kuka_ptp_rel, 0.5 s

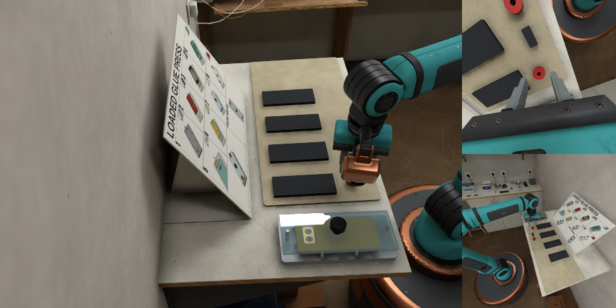R joints -40 -19 112 0 86 -56, 372 257 56, 0 0 -100, -99 -10 0, 43. Camera 380 974 832, 25 -64 -73, -95 -31 -5

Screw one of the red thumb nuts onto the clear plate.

PTP_REL {A1 -0.01, A2 0.02, A3 2.05, A4 0.02, A5 -2.02, A6 0.98}
GRIP(37.6)
